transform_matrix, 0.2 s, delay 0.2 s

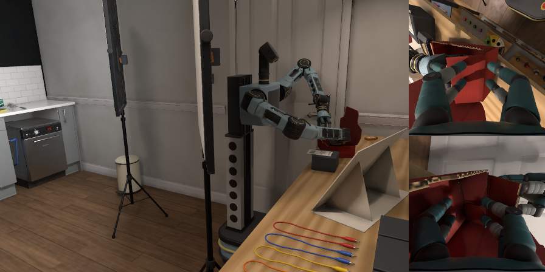R 426 128 881, -41 84 -36, -16 33 93, 48, tips 18 -51 132, 19 14 131, -19 14 131, -19 -50 132. L 382 162 915, 27 -52 -81, -37 72 -59, 35, tips 18 26 131, 19 -26 131, -19 -28 132, -19 25 131. Base. Camera 742 -1769 1392, -52 82 -25, 85 53 -4
right matrix: -0.900 -0.156 -0.408 0.426 -0.437 0.326 0.838 0.128 0.002 0.932 -0.362 0.881; gripper: 0.048; thumb: 0.018 -0.051 0.132; index: 0.019 0.014 0.131; middle: -0.019 0.014 0.131; ring: -0.019 -0.050 0.132
left matrix: -0.888 -0.371 0.270 0.382 -0.459 0.717 -0.524 0.162 0.001 -0.590 -0.808 0.915; gripper: 0.035; thumb: 0.018 0.026 0.131; index: 0.019 -0.026 0.131; middle: -0.019 -0.028 0.132; ring: -0.019 0.025 0.131
base: 0.000 0.000 0.000

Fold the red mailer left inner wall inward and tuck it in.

right matrix: -0.900 -0.160 -0.405 0.428 -0.435 0.329 0.838 0.125 -0.001 0.931 -0.366 0.887; gripper: 0.050; thumb: 0.018 -0.051 0.131; index: 0.019 0.015 0.131; ring: -0.019 -0.052 0.131
left matrix: -0.889 -0.372 0.268 0.382 -0.458 0.718 -0.523 0.162 0.002 -0.588 -0.809 0.914; middle: -0.019 -0.027 0.132
